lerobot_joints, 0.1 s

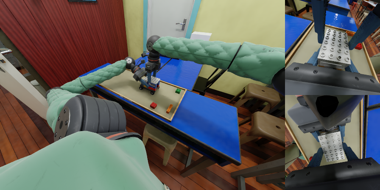R joints 101 -22 -91 82 100 -87 -8, 477 492 860, 0 0 -100, 93 36 0, 63. L joints 136 120 -129 126 124 -71 120, 472 503 812, 31 -81 -50, -93 -36 0, 63. Torso joints 453. Camera 105 77 1218, 42 60 -68, 82 -58 0
{"right_j1.pos": 100.8, "right_j2.pos": -21.6, "right_j3.pos": -90.5, "right_j4.pos": 82.0, "right_j5.pos": 100.4, "right_j6.pos": -86.8, "right_j7.pos": -8.1, "right_grip.pos": 57, "left_j1.pos": 136.2, "left_j2.pos": 119.7, "left_j3.pos": -129.4, "left_j4.pos": 125.6, "left_j5.pos": 124.2, "left_j6.pos": -70.8, "left_j7.pos": 120.1, "left_grip.pos": 58, "t1.pos": 453.4}

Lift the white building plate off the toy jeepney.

{"right_j1.pos": 100.9, "right_j2.pos": -21.5, "right_j3.pos": -90.3, "right_j4.pos": 82.1, "right_j5.pos": 100.4, "right_j6.pos": -87.0, "right_j7.pos": -8.0, "right_grip.pos": 48, "left_j1.pos": 136.2, "left_j2.pos": 119.8, "left_j3.pos": -129.4, "left_j4.pos": 125.7, "left_j5.pos": 124.2, "left_j6.pos": -70.7, "left_j7.pos": 120.1, "left_grip.pos": 52, "t1.pos": 453.2}
